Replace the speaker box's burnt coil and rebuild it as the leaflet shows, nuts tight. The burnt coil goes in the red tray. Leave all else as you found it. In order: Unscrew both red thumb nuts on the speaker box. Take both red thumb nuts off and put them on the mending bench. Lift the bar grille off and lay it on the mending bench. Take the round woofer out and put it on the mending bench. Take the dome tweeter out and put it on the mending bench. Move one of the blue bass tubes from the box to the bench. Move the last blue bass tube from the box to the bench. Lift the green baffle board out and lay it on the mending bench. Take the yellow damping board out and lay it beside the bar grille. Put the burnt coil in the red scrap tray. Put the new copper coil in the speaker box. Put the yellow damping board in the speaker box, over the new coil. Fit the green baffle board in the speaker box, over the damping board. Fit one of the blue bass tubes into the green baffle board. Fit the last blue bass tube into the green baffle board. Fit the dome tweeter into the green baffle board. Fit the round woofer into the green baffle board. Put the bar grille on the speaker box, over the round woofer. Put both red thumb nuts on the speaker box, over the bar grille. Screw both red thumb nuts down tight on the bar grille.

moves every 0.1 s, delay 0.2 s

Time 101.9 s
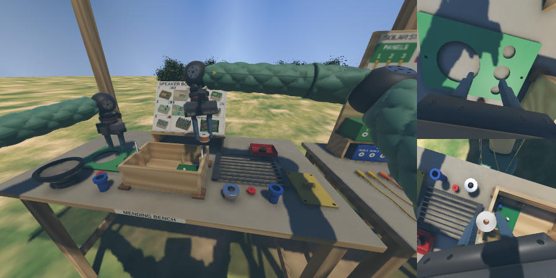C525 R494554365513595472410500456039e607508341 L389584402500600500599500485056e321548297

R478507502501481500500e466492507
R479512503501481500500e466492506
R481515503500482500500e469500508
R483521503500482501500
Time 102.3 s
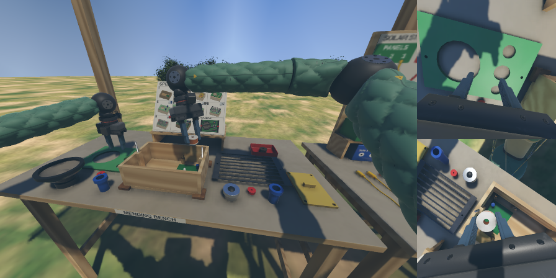C525 R485558366521595477426500433039e595502342 L389584402500600500599500485056e321548297

R486527503500482501500
R489533503500482500500
R492537502501482500500
R495537501501483501500
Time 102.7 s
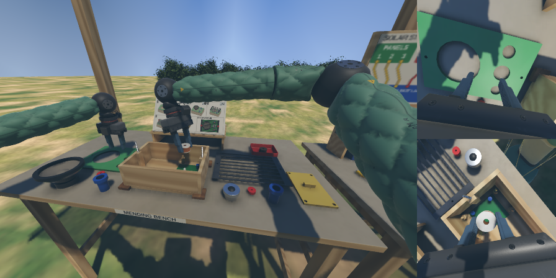C525 R478570368526595483447500415039e586508347 L390584402500600500599500485056e321548297

R499531500500485500500
R501525500500489500500e492516507
R500517500501492500500
R500508499
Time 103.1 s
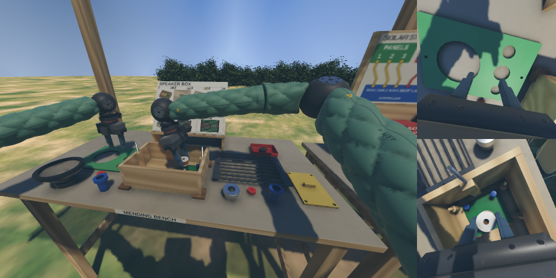C525 R477584369529595490467500406039e584515350 L390583402500600500599500485056e321547297

R501501498
hold
hold
R501499499
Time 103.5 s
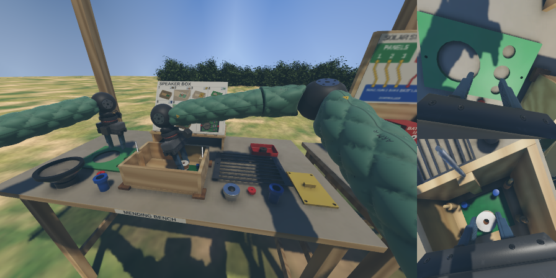C525 R477587369530595491471501404039e584516351 L390583402500600500599500485056e321547297

R501501499
R501503499
R501504498
hold
R501499499
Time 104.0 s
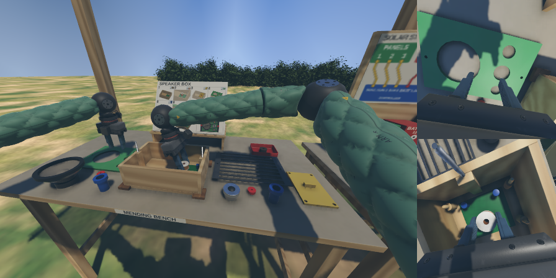C525 R477588369530595491471500404039e584517351 L390583402500600500599500485056e321548297

hold
hold
R501505499
R501511499
R500511499
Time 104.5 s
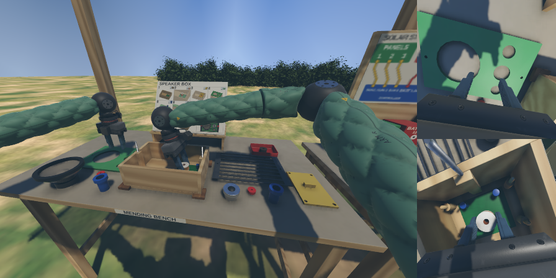C525 R477589369530595491471501404039e584518352 L390583402500600500599500485056e321548297

R500507499500500500517
R501503499
hold
hold
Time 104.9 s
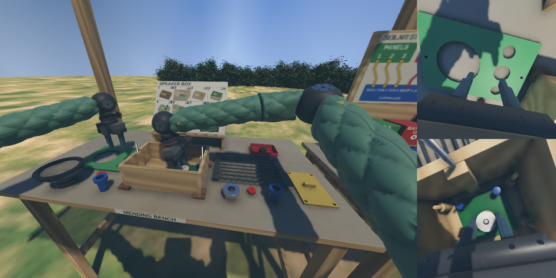C525 R477594369530595491470500404039e583520352 L390583402500600500599500485056e321547297

R501496499
R501484499500500501500
R501469499
R502456498500499502500
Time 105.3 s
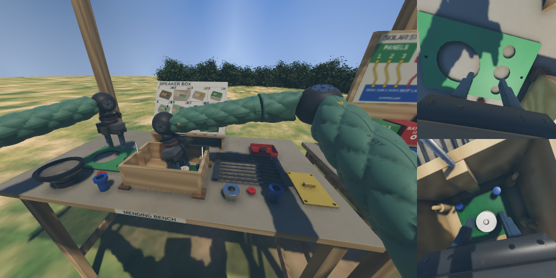C525 R477593369530595491471500404056e584519352 L390583402500600500599500485056e321548297

R504450498501498503500e506480492
R509446498501498505500e512479490
R513449497502498506474
R523456496502498506500
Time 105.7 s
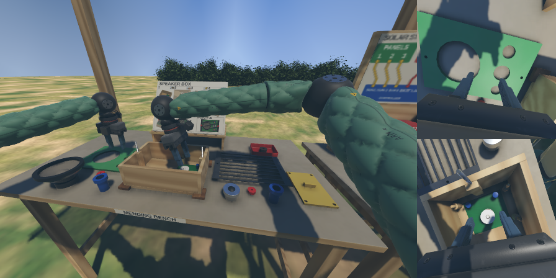C525 R478575369526596493472500404056e589509347 L390584402500600500599500485056e321547297

R533464495501497506500
R542476494501497506500
R549486492501498506500
R551495491501499505500e552511482
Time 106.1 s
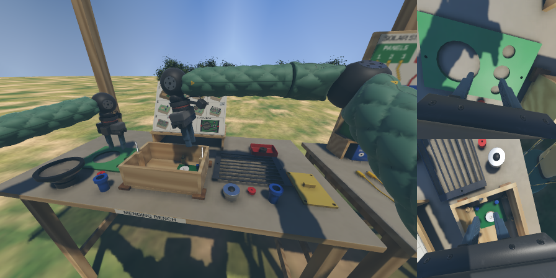C525 R489557367517598496476500403030e606506341 L390584402500600500599500485056e321548297

R551500492501499504500e550513481
R552503492501498504500e549515479
R553505492500499503500
R551506491500499503500
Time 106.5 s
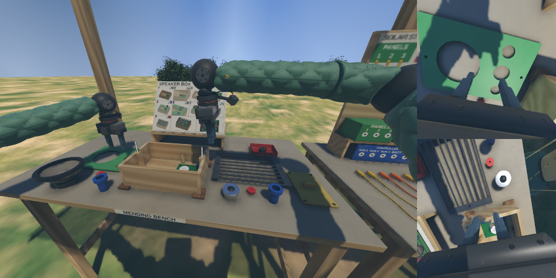C525 R510556364510599498478500402030e630510330 L389583402500600500599500485056e321548297

R551507491
R551509492500499502500
R551510492500499502500e542521470
R552510491500499502500e540519467
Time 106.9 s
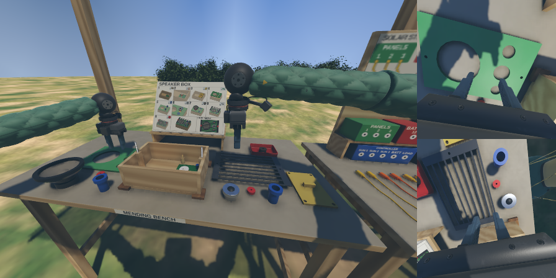C525 R532559361506600499480500402030e650519318 L389584402500600500599500485056e321548297

R551510491500499502500e537520466
R551512492500499501500e536522465
R550514492501499501500e532523465
R551515492501499501500e531522462
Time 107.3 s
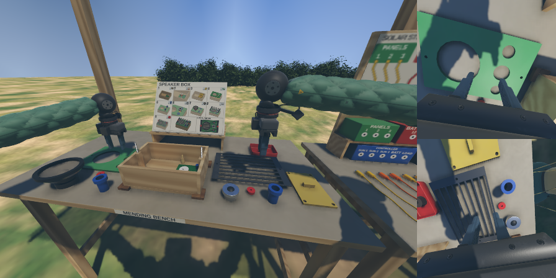C525 R554564357502600499482500402030e667527302 L389584402500600500599500485056e320548297

R550516491500499501500
R548516492500499501500
R547518493
R542519493
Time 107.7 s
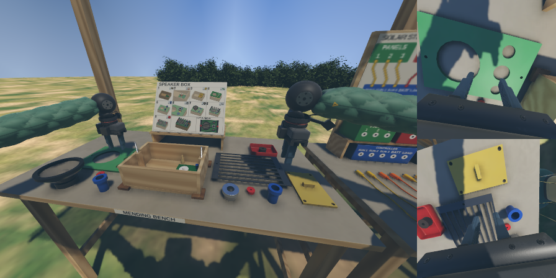C525 R575572354501600500483500401030e680537283 L389583402500600500599500485056e320548298

R535518494500499500500
R528516495e510510478
R521512496500500500500
R511506498
